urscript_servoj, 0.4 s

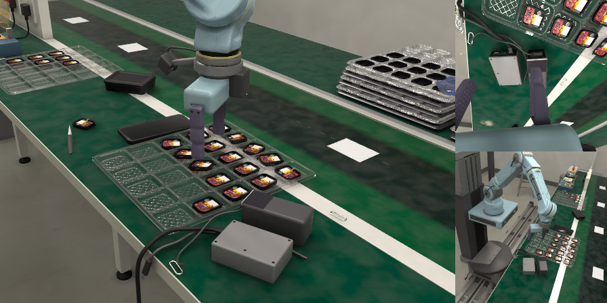R joints 18 37 -18 92 -3 62 1, 537 -267 161, 0 0 -100, 84 54 0, 72. Torso joints 455. Camera 120 -815 484, 55 69 -47, 79 -62 2
servoj([0.3059, 0.6440, -0.3107, 1.6123, -0.0574, 1.0791, 0.0134])
rq_move(0)
set_torso([0.455])

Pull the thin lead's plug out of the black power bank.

servoj([0.3080, 0.8090, -0.3166, 1.5200, 0.0374, 0.9936, 0.1438])
